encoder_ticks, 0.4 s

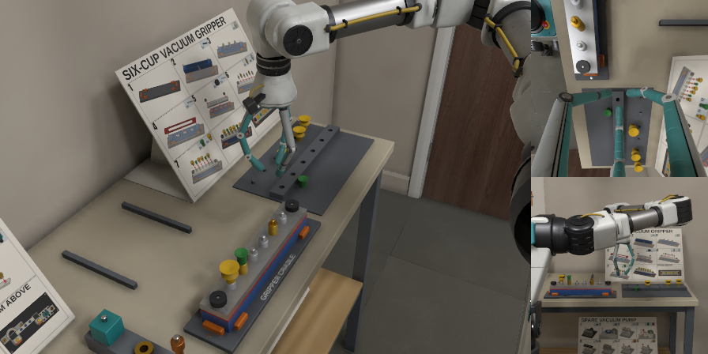R joints 123 67 -114 118 98 -84 80, 537 -345 88, 2 1 -100, 86 -51 1, 31, tips 0 -22 199, 19 11 199, -19 11 199. Torso joints 255. Base. Camera 149 382 659, 39 -71 -59, -88 -47 -2
3453,2812,747,3395,3166,1087,2953,31,0,-22,199,19,11,199,-19,11,199,255,0,0,2048

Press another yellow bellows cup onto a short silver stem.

3441,2837,708,3230,3151,1095,2763,31,0,-22,199,19,11,199,-19,11,199,254,0,0,2048
